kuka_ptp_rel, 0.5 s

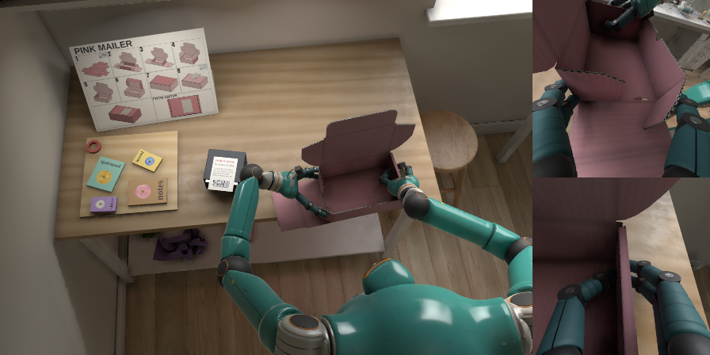R joints 41 35 -50 104 3 -72 146, 556 -130 835, 78 0 -63, 11 -98 14, 5, tips 0 -13 143, 12 10 145, -12 8 145. L joints 45 35 -27 64 106 -79 16, 503 113 847, -8 -86 -50, -99 0 16, 126, tips 0 81 142, 12 -79 145, -12 -68 147. Torso joints 487. Base. Camera -128 297 2286, 44 -2 -90, -9 -100 -3

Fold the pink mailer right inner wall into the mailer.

R: PTP_REL {A1 0.32, A2 -0.21, A3 -1.08, A4 -2.02, A5 -0.40, A6 1.72, A7 0.96}
R: GRIP(0.1)
R: SET_thumb({thumb_x 0.0, thumb_y -2.3, thumb_z 1.5})
R: SET_index({index_x 0.0, index_y 2.0, index_z 0.3})
R: SET_middle({middle_x 0.0, middle_y 1.2, middle_z 0.8})
L: PTP_REL {A1 0.21, A2 -0.08, A3 -0.02, A4 -0.39, A5 0.01, A6 -0.10, A7 -0.14}
